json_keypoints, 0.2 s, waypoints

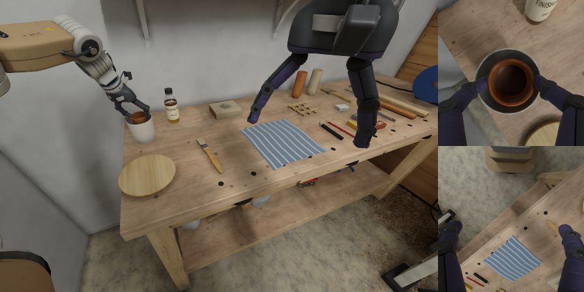R 347 15 319, 0 0 -100, 0 100 0, 126, tips 0 -74 146, 0 74 147. L 521 564 115, 40 7 -91, 25 -97 4, 56, tips 0 37 146, 0 -36 147. Camera 101 38 459, 70 31 -64, 41 -91 0
{"right": {"points": [347.0, 14.8, 438.8, 346.8, -58.5, 318.9, 346.7, 87.6, 318.6], "thumb": [0.0, -74.4, 146.1], "index": [0.0, 73.6, 146.7]}, "left": {"points": [472.5, 556.0, 224.2, 530.2, 527.5, 116.0, 510.9, 601.1, 113.1], "thumb": [0.0, 36.7, 145.8], "index": [0.0, -36.1, 146.5]}}

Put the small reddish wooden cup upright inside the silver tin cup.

{"right": {"points": [346.7, 14.5, 438.7, 346.6, -58.7, 318.8, 346.5, 87.4, 318.7]}, "left": {"points": [472.2, 556.2, 221.1, 528.0, 535.0, 112.7, 512.6, 594.0, 110.3], "thumb": [0.0, 31.0, 145.0], "index": [0.0, -28.1, 145.5]}}
